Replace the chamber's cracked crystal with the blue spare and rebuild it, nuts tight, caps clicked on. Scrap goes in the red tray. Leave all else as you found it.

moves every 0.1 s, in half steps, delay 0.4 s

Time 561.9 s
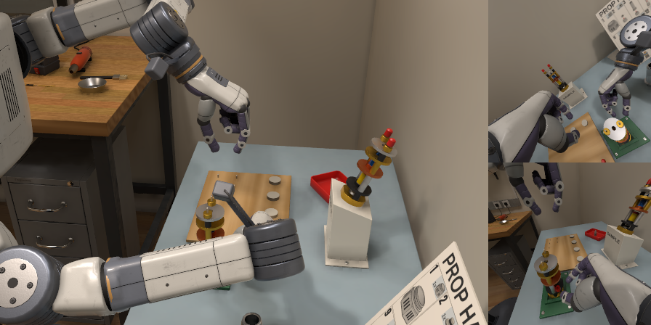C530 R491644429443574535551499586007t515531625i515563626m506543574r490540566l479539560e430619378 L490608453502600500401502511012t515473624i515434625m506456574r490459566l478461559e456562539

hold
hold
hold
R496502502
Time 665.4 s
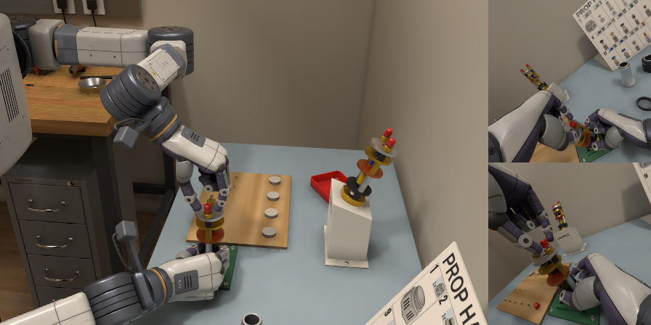C530 R482653437515536592599488489007t522532624i517564625m507544573r490540564l478540558e377647361 L482626434507600499401507511010t515471625i515435626m506456574r490460566l479461560e459588520

Lt500495500i500507500
Lt500495500i500507500
Lt500498499i500504498
Lt501494498i502508497m500500499r500500499l500500499
Lt501490496i502511495m500500497r500500497l501500497
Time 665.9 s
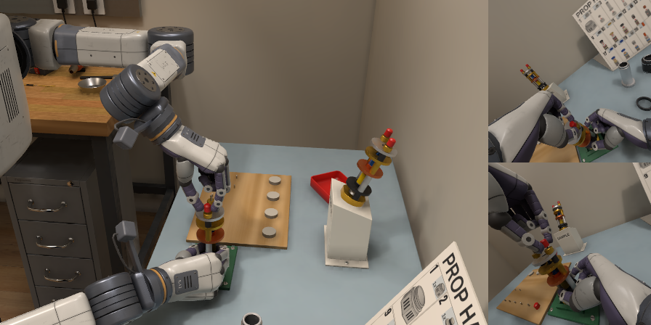C530 R482653437515536592599488489007t522532624i517564625m507544573r490540564l478540558e377647361 L482626434507600499401507511002t515466625i516441626m506456574r490460566l479461560e459588520

Lt501488496i502513495
L504502498t501488496i502513495m500500497r500500497
Lm500500497r500500497l501500497
Lm500500497
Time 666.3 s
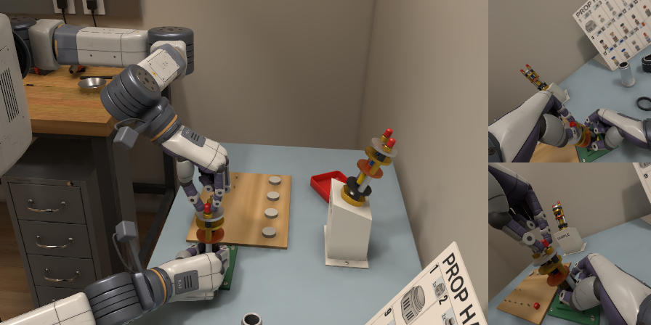C530 R482653437515536592599488489007t522532624i517564625m507544573r490540564l478540558e377647361 L482626434507600499401507511001t515465624i516443626m506456573r490460565l479461558e459588520

Lm500500497r500500497
Lm500500497r499500497l500500498
hold
Lm500500497r500499497l500499498
L504500498
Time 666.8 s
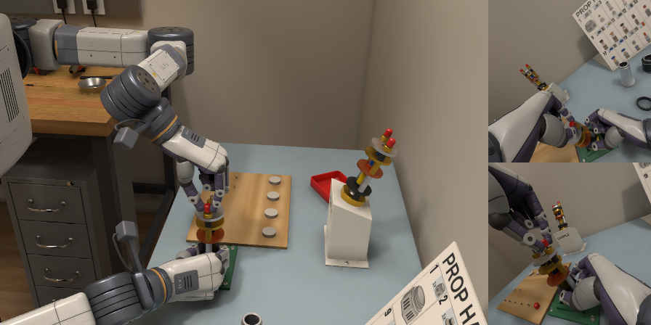C530 R482653437515536592599488489007t522532624i517564625m507544573r490540564l478540558e377647361 L482626434507600499401507511000t514465624i516444626m506456568r491460560l480461554e459588520

Lm500500497l500499499
hold
Lm500499498r499499499l500499499
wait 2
L504498498t503488497r500498499l500499500
L504496498
hold
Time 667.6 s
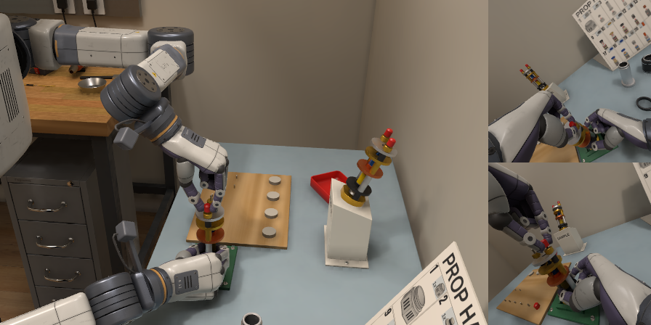C530 R482653437515536592599488489007t522532624i517564625m507544573r490540564l478540558e377647361 L482626434507600499401507511000t514465624i516444626m507455563r490459556l479459551e459588520

L502496499
L502496499t502491497i501509497
Lt501492498i501508498m500500501r500500501
Lt501491497i501509497
Lt502490497i502511497
Li502511496
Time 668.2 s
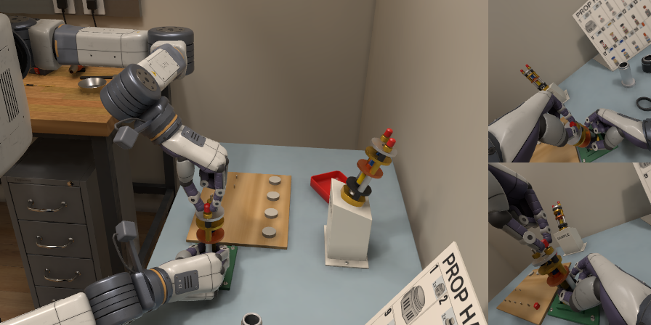C530 R482653437515536592599488489007t522532624i517564625m507544573r490540564l478540558e377647361 L482625434507600499401507511001t515465625i516443626m507455563r490457556l478458551e459587520

L504498500t501489496i502513495m500500499r500500499
L504496500t501492498i501509497
L504494498t501491497i501510497
Lt501489496i502511496
Lt501488496i502512496
Lt501488496i502513495
hold
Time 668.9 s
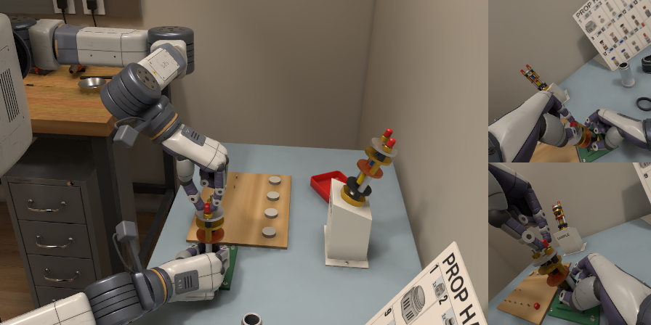C530 R482653437515536592599488489007t522532624i517564625m507544573r490540564l478540558e377647361 L482625434507600499401507511001t515466625i516443626m507455563r490457556l478458551e459587520

hold
L503502501
L503506501t501491497i502509497
Lt500497499i500503499
Lt500501500i500499500
Lt500504500i499497500
Lt500505500i499496500
Lt500507500i499492499m500501505r500502504l501502502
